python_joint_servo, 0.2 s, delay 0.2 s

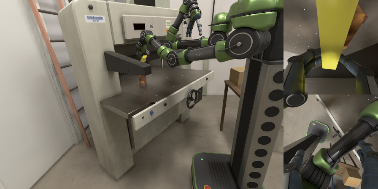R joints 23 82 135 -26 109 23, 243 -239 1319, 1 1 -100, 46 -89 0, 126, tips 0 -75 146, 12 74 147, -12 74 147. L joints -42 73 52 -6 -73 -126, 659 -359 1168, 0 -59 -81, 100 0 0, 34, tips 0 25 145, 12 -26 146, -12 -26 146. Torso joints 521. Camera 343 890 1314, 27 -89 -36, -96 -25 -11
right.servo_j([0.400, 1.423, 2.352, -0.458, 1.907, 0.395])
right.gripper.move(0.126)
right.move_thumb(0.000, -0.075, 0.146)
right.move_index(0.012, 0.074, 0.147)
right.move_middle(-0.012, 0.074, 0.147)
left.servo_j([-0.726, 1.272, 0.899, -0.098, -1.274, -2.194])
left.gripper.move(0.034)
left.move_thumb(0.000, 0.025, 0.145)
left.move_index(0.012, -0.026, 0.146)
left.move_middle(-0.012, -0.026, 0.146)
torso.move(0.521)

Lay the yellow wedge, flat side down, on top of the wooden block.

right.servo_j([0.402, 1.424, 2.353, -0.457, 1.905, 0.394])
left.servo_j([-0.692, 1.365, 0.712, -0.086, -1.172, -2.208])
left.gripper.move(0.019)
left.move_thumb(0.000, 0.003, 0.137)
left.move_index(0.012, -0.007, 0.140)
left.move_middle(-0.012, -0.006, 0.140)
